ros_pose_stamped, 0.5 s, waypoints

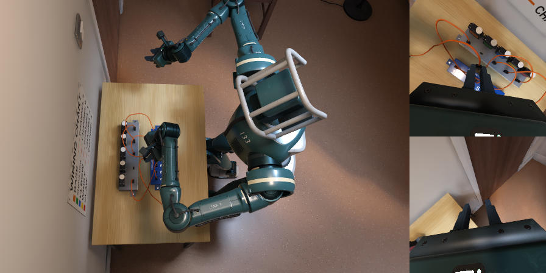R 436 -411 165, 58 -40 -71, -56 -83 1, 34. L 448 43 144, 38 17 -91, 41 -91 0, 12. Base. Camera 423 465 1505, -14 -35 -93, -99 5 13
right_pose: {position: {x: 0.4358, y: -0.4110, z: 0.1651}, orientation: {x: 0.885, y: -0.268, z: 0.363, w: 0.115}}
right_gripper: {position: 0.0337}
left_pose: {position: {x: 0.4483, y: 0.0431, z: 0.1443}, orientation: {x: -0.955, y: -0.204, z: -0.210, w: 0.043}}
left_gripper: {position: 0.0118}
base: {forward: 0.0000, left: 0.0000, turn_left: 0.000}

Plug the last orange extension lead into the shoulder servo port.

right_pose: {position: {x: 0.4357, y: -0.4112, z: 0.1656}, orientation: {x: 0.885, y: -0.268, z: 0.364, w: 0.115}}
left_pose: {position: {x: 0.4950, y: 0.0549, z: 0.0847}, orientation: {x: -0.920, y: -0.013, z: -0.391, w: 0.005}}
left_gripper: {position: 0.0000}
base: {forward: -0.0001, left: -0.0001, turn_left: 0.000}
